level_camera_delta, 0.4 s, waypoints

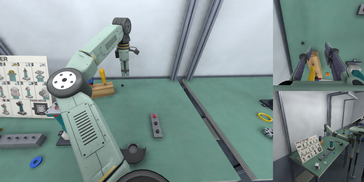R -70 303 558, 0 100 0, 10 0 -100, 40. Base. Head 9 39. Camera 481, 0 63 78, 100 0 0

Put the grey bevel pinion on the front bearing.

R499499499500500500500 B541457500
